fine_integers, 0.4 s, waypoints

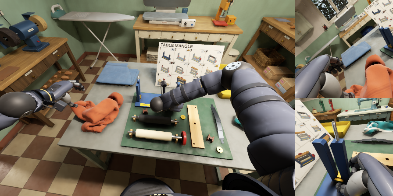R 556 -267 51, 67 -23 -71, -32 -95 0, 22, tips 15 24 124, 14 79 126, 7 43 72, -10 41 63, -22 40 57. L 537 235 208, 32 -11 -94, -89 31 -34, 66, tips 15 -6 125, 21 -87 125, 4 -87 125, -12 -88 122, -27 -88 109. Base. Camera 128 -14 612, 64 -12 -76, -18 -98 0
55554,-26735,5145,27554,-4530,11410,2190,1541,2430,12408,1372,7925,12597,653,4314,7158,-977,4143,6264,-2169,3995,5690,53687,23464,20761,-16851,23720,-4175,6594,1517,-630,12452,2097,-8720,12540,410,-8728,12527,-1241,-8811,12152,-2701,-8820,10947,0,0,0

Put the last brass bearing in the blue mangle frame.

55146,-26575,5573,27565,-4555,11415,2361,1541,2030,12408,1425,7433,12595,553,4414,7658,-971,4040,6505,-2123,3969,5838,53629,23514,20798,-16848,23715,-4180,6623,1533,-636,12452,2094,-8740,12539,406,-8736,12524,-1244,-8875,12153,-2749,-9026,10873,14,-1,-2
